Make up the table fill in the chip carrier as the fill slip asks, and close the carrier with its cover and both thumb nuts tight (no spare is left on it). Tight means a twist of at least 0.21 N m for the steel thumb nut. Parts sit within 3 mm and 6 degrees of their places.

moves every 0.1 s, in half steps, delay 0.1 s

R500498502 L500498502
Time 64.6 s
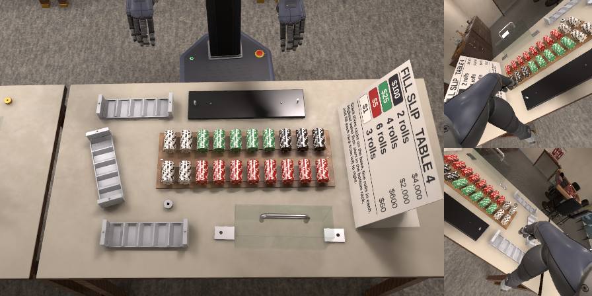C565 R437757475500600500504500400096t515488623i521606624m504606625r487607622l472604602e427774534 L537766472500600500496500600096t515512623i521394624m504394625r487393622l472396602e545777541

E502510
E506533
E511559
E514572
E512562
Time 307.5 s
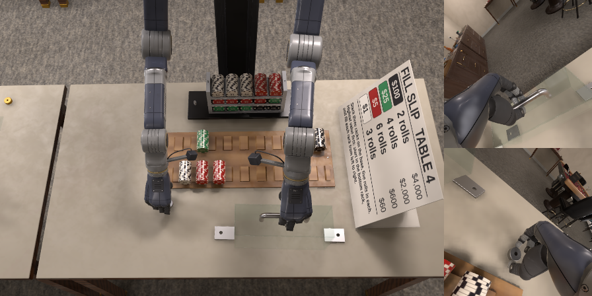C565 R445821355500600500497500400024t515520624i515574625m506543574r490540566l479539559e442758459 L529777330500600500504500600007t516464624i526442626m509442625r491460563l479461557e546738433

Rt500499500 Lm495517492l500500498
Ri500499500 Lr500500497l500500498
Lr500500497l500500498
L502494502
Lt505466483m500517491r499499498l500499498
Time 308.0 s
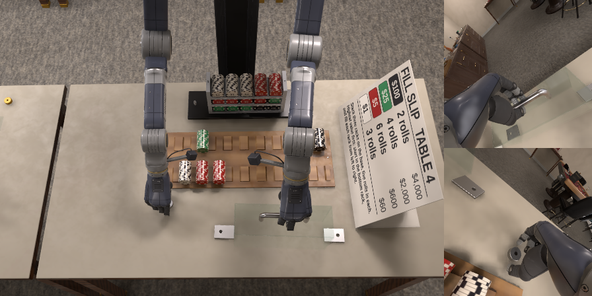C565 R444821356500600500497500400027t515518624i515576626m506543575r490540566l479539559e442758459 L528777330500600500504500600007t515464624i526442626m505442625r491460559l479461554e546738432

hold
hold
Rt500505500i500494500 Lr500499499l500499499
hold
Rt500505500i500494500
Rt500505500i500494500 Li494520491r500498499l500499499
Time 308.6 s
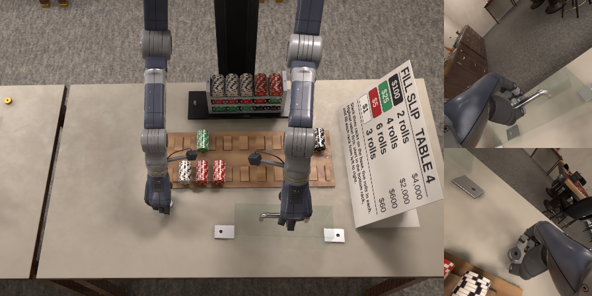C565 R445821356500600500497500400020t515522625i515570626m506543574r490540566l479539559e442758459 L529777330500600500504500600007t515464624i526442626m505442625r490459557l478459551e546738432

Rt500504500i500494500
Rt500504500i500494500
Rt500501499i500498499 L500494504
Rt500506499i501493498m500500499r500500499l500500499
Rt501512497i502488496m500500497r500500497l500500497
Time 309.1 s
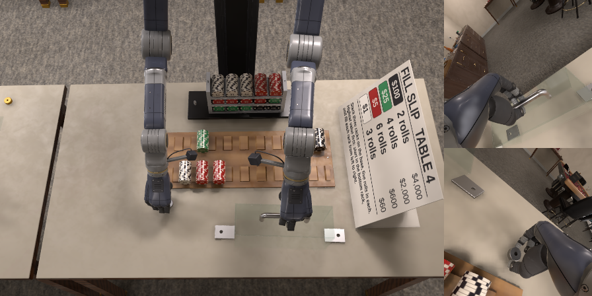C565 R445821355500600500497500400015t515524624i515566625m506543574r490540566l479539559e442758459 L529777330500600500504500600007t514464624i523442626m505442625r490457556l478458551e546738433

Rt501515496i502486496l501500497
Rt501515496m500500497r500500497
Rm500500497r500500497l501501498
Ri502486496m500500497l500500498
Rm500500497r500500497l500500498
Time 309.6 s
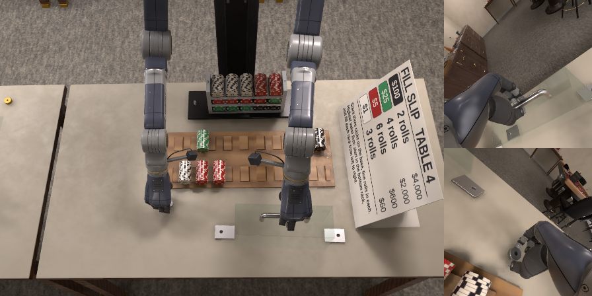C565 R445821355500600500497500400013t515526624i516565625m507544570r490540561l479540555e442758460 L529777330500600500504500600007t514464624i523442626m505442625r490457556l478458551e546738433

Rt502514497m500500497r500500497l500500498
L500492504
R500494504m500500497r500501497l500501498 L500488504
R500490504 L500482502
R500484504m500500497l500501498 L500474502
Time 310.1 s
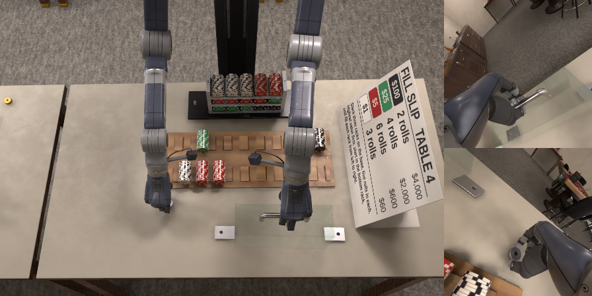C565 R445820356500600500497500400013t515526624i516565625m507544565r490541558l479540552e442758460 L529776330500600500504500600007t515464624i523442626m505442625r490457556l478458551e546738432

R500480504 L500468504
R500476504m500501498r499501499l500501499 L500458506
R500472504 L500450504
R500468502e490496494 L500446504
R500464502 L500444508
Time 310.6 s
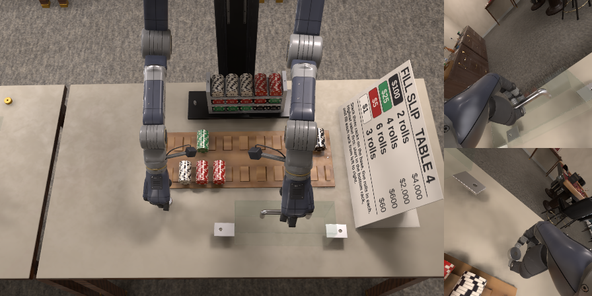C565 R445814356500600500497500400014t515526624i516565625m507545563r490542556l478542551e441758461 L528766330500600500504500600007t515464624i523442626m505442625r490457556l478458551e545736431

R500460502r500501499 L498440516
R502458506 L497438526
R500456510 L493442536
R498458514 L491450546
R498462520 L491460554
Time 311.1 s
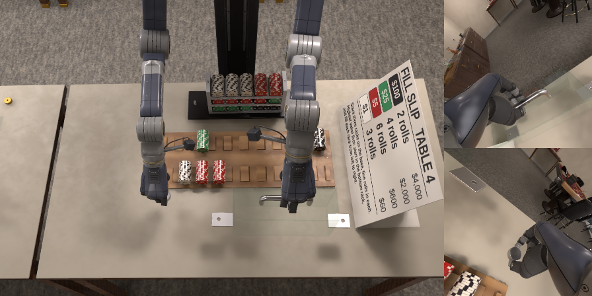C565 R444803357500600500497500400014t515526624i516565625m507545563r490543556l478542551e440759462 L527752337500600500504500600007t515464624i523442626m505442625r490457556l478458551e545737432

R499468526 L491468556
R497472532 L489474558
R497478538 L487476560
R497484540 L487474560500498500500
R495488540 L487474560
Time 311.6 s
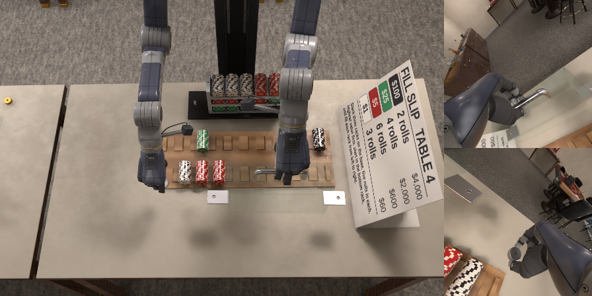C565 R444797365500600500497500400014t515526624i516565625m507545563r490543556l478542551e441762468 L524746353500600499504501600007t515464624i523442626m505442625r490457556l478458551e543743438

R495488542 L487474560
R495488542 L487476560
R497486542 L487476560
R497488542t503514496 L487476560
R497488542 L487476558
